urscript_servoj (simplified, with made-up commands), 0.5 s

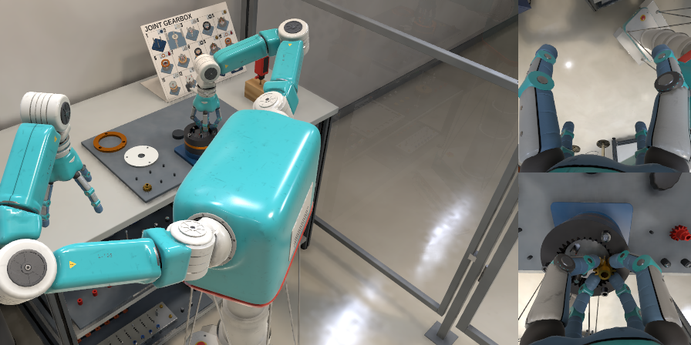R joints 74 106 -76 135 -81 74 26, 305 -401 968, 1 1 -100, -95 -32 -1, 20, tips 0 -17 123, 17 0 122, 0 17 122, -17 0 122. L joints 97 76 -46 116 -54 115 -16, 321 270 1205, 0 0 -100, 0 -100 0, 126, tips 0 73 123, 73 0 123, 0 -73 123, -73 0 123. Torso joints 432. Base. Camera -266 888 1947, 21 -74 -64, -94 -33 6
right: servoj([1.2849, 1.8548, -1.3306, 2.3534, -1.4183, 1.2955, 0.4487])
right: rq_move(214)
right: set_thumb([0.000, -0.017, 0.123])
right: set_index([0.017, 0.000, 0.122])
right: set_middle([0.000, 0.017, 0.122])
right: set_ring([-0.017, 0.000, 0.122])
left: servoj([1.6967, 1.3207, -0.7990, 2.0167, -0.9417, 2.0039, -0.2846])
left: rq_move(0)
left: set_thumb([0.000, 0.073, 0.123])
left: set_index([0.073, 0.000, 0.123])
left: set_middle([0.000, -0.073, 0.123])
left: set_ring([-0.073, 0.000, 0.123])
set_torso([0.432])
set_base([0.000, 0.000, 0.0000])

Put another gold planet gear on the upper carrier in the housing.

right: servoj([1.2845, 1.8537, -1.3310, 2.3528, -1.4187, 1.2943, 0.4484])
right: rq_move(197)
right: set_thumb([0.000, -0.022, 0.123])
right: set_index([0.021, 0.000, 0.123])
right: set_middle([0.000, 0.022, 0.122])
right: set_ring([-0.022, 0.000, 0.123])
set_base([0.000, 0.000, -0.0001])
